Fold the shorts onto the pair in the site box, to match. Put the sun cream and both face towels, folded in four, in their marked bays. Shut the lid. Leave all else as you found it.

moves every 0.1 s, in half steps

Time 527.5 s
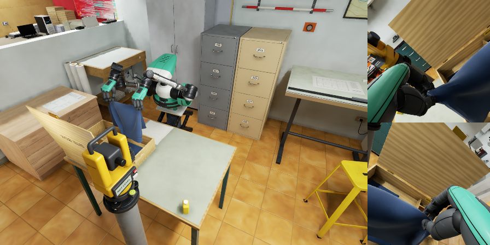C536 R379667543497600495447494415001t514538623i521554626m504554626r487547622l473549610e369675627 L429668519498600495553505585000t517461624i524446627m504452624r487453622l472451609e512665568

hold
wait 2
R486502482494500503500 L486502479494500503500
R473506462489502506500 L471504457489502506500
R458514442485502508500 L457508437485502508500
R450516430481502509500 L448510426481502509500
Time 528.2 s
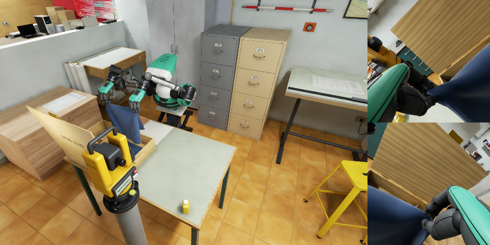C536 R374669536493599489447487416001t514538623i521554626m504554626r487547622l473549610e369676625 L424669511494599489553513584000t518460624i524445627m504452624r487453622l472451609e507667567

R446516423479504511500 L444512422479504511500
R447514425479504511500 L444512422479504511500e448514498
R447518425479502511500 L444512419478504512500e442516501
R448522426476502511500 L443516421476502511500e435522503
R450534427476502511500 L448532423476502511500e445532498
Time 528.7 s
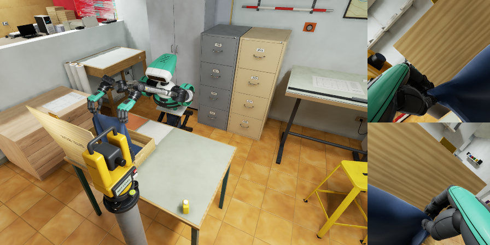C536 R360674515484595472447468422001t514538623i521554626m504554626r487547622l473549610e374680621 L409673489485595472554532578000t517460624i524445627m504452624r487453622l472451609e491671567

R454546431478502512500 L454546428479502511500
R462564435482500511500 L464564435481502509500
R472570445483500509500 L471570446482502508500
R486578468 L486576468487502505500
R500578494496500502500e461548513 L497578494496504502500
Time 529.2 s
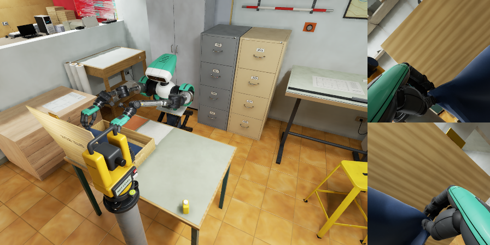C536 R350691499477588460450453427001t514538623i521554626m504554626r487547622l473549610e375690617 L400690473478588458553546571000t517460624i524445627m504452624r487453622l472451609e485682564

R509574519503498497500e447544525 L509576519503504497500
R517570537508498494500e446540532 L519574536508504494500e563514479
R523566548511498494500 L526566548510504492500e564506483
R528562555514498494500 L531560555512506492500e566506487
R531560558514498494500 L532558559514506491500
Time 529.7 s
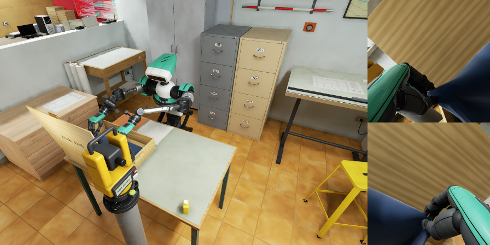C536 R355709509480591465449460424001t514538623i521554626m504554626r487547622l473549610e361700625 L404708483481591464558540571000t517460624i524445627m504452624r487453622l472451609e501686559

R529566557515498492500 L531564558512506490500
R528560555514498491500 L527556557512508490500
R528560558515498492500 L528560558512510490500
R527560560514498494500e476522535 L530560560512510490500
R528562558514496494500e476520535 L530562560514510491500
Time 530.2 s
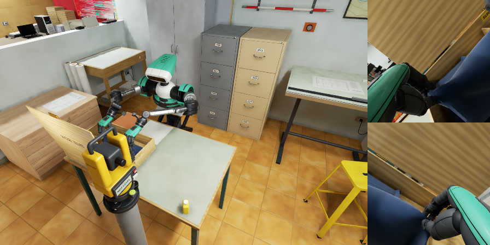C536 R363727524486596475449472419001t514538623i521554626m504554626r487547622l473549610e353709634 L412726498487596475566527570000t518460624i524445627m504452624r487453622l472451609e514690558

R530562560515496492500e479520532 L530560560514512491500
R531562558515496492500 L530566560512512490500
R532556557512498492500 L528560555512514490500
R532558557514496494500 L528560555512516490500m500504498e530512503
R529554551514496494500 L526556551512516492500e529510504
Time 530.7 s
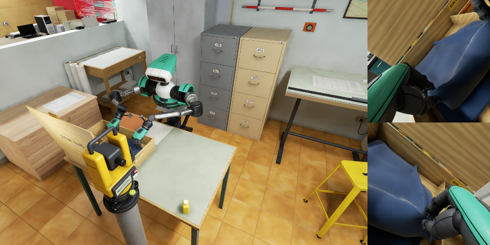C536 R371743540492599486450484415001t514538623i521554626m504554626r487547622l473549610e348716642 L420742514493599486575514564000t518460624i524445627m504452624r487453622l472451609e524695558

R525548544512496492500 L526548546512516492500
R519538536511496494500 L523538534510518492500
R515532528510494495500 L517532526508518494500
R506516514506496497500t503514495i499492496m500496498r500504501l499504500 L508518512506512497500t499487495i496511496m500499500r500495500l499496500
Rt502506499i500498498m500500499r500508500l499505500 L500506503t498494499i497505498m500496501r500493500l498493501
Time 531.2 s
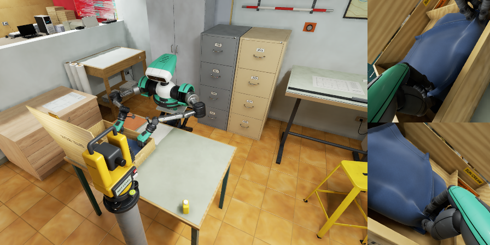C536 R376753548497600494453494412001t514538623i521554626m504554626r487548622l473550609e346719647 L424752523497600495584505554000t517461624i523445627m504452624r487453622l472451609e529698559

R499500499t501493501i500509500m500509500r500513500l500515500 L497500497t498506501i498495499m500487502r499483502l500487500
R498500496t501486501i500515500m501515500r500515500l500518500 L498500496t498514501i499485500m500485501r500484500l500485500
R500498497t501478500i500522499m501521499r500516500l500519500 L500496497t499522500i499481498m501480500r500481500l501484500
R501494499t500480500i500518500m500516500r500517500 Lt500520499i499480498m500483500r501490499l500483500
Rt500490500i500509500m500509500r500513500l501511500 Lt500511500i500490499m500486501r500489499l500487499
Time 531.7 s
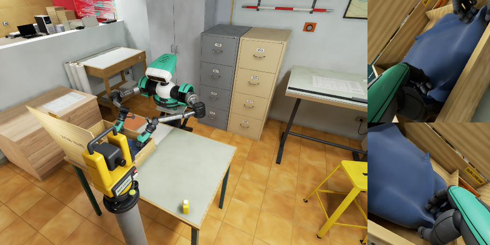C536 R375753548498600495453494412041t515519624i521576625m504575625r487569622l472573610e346719646 L424752522497600495584505553036t515480624i521426625m504430625r487429622l472429610e528698559

Rt500498500i500501500 Lt500504500i500497500l501492499
L500498500m500497500
Ri500499500 Lr500498500
hold
hold
R497500503 L499498501
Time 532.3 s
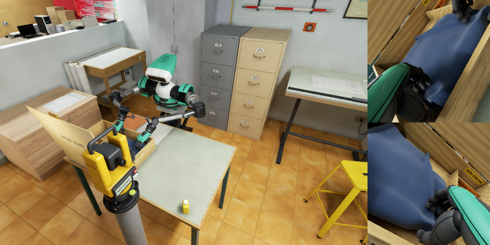C536 R375752548498600495453494412046t515516624i521577625m504577625r487577622l473579610e346719646 L424752522497600495584505553045t515484624i521423625m504423625r487423621l473421609e528698559

L496498502
hold
R500498503
hold
hold
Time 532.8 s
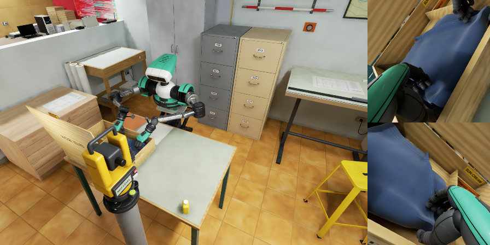C536 R375752548498600495453494412046t515516624i521577625m504577625r487577622l473579610e346719647 L424752522497600495584505553045t515484624i521423625m504423625r487423621l473421609e528698559

hold
R500478500 L500478500
R500454500 L500456500
R500432500e500468492 L501436501
R499422501e501462490 L503430503
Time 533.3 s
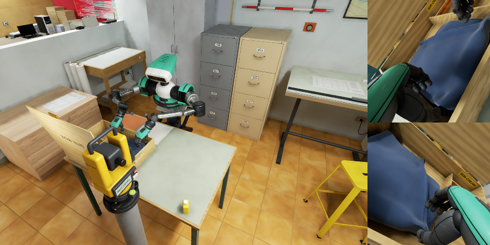C536 R375742548498600495453494412046t515516624i521577625m504577625r487577622l473579610e346715646 L424742522497600495584505553045t515484624i521423625m504423625r487423621l473421609e528695559

R499414499e502462486 L506424503
R504416498t500499500i500501500m500501500r500501500l500501500e505466483 L511424502500498500500i500499500m500499500r500499500l500499500
R531436504500494500500 L529438504500492500500
R564460513500490500500t500498500i500502500m500502500r500503500l500502500 L547452511500488500500t500502500i500498500m500498500r500498500l500498500
R586486516500486500500r500502500 L569476520501484501500r500498500l500498500e558492523
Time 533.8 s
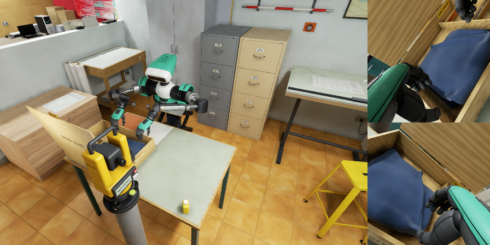C536 R381727549498600495456494410047t515516624i521578625m504578625r487578622l473581610e347708641 L429727523497600495582506557047t515484624i521422625m504422625r487422621l473420609e533690562

R595502514499486501500t500497500i500503500m500502500r500503500l500503500 L580492525501480501500t500503500i500497500m500498500r500497500l500497500e571500529
R600510515499486501500 L586504527501478501500m500498500e577510535
R601514517500486500500t500498500i500502500m500502500r500502500 L586512527501478501500t500502500i500498500m500498500r500498500l500498500e575520539
R595508514500486500500i500502500m500502500l500501500 L580510525501480501500t500502500i500498500m500498500
R586508516500486500500t500498500m500502500r500502500l500501500 L573512524501482501500m500498500r500498500l500498500
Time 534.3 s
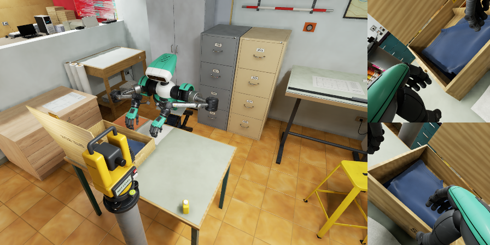C536 R409728554498600493470493405054t515513624i521581625m504581625r487582622l473584610e353708633 L453728531495600494568507573054t515488624i521419625m504419625r487419621l472416609e552693571

R567508515500490500500 L560510520500484500500
R547506511499492499500 L543506515500488500500
R526502504 L523502507
L507502504
L499500501501500499500
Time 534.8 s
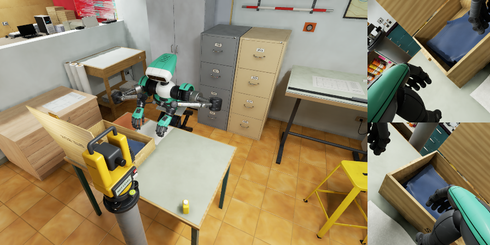C536 R418730555498600492474492404056t515511624i521582625m504582625r487583622l473585610e357709629 L461729534495600494563508578055t515488624i521418625m504418625r487417621l472415609e560696578

R499500501
L500500500 B499499500
B492495499
B480489498
R499496507500500500500 B467482497
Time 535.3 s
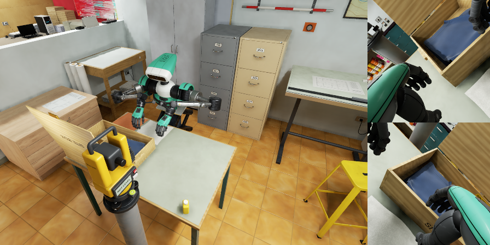C536 R417731559499600493474493404056t515511624i521582625m504582625r487583622l473585610e357709634 L460730536496600495563506578055t515488624i521418625m504418625r487417621l472415609e560696581

B457476497
B452473497
B453474497
B460478497
B471484498
